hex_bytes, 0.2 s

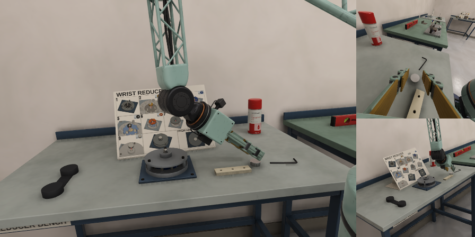R 236 309 698, 74 62 27, 35 0 -94, 50. Base. Camera 367, -2 25 97, 100 6 0

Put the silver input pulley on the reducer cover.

77E8058C8800800800BC3800800800
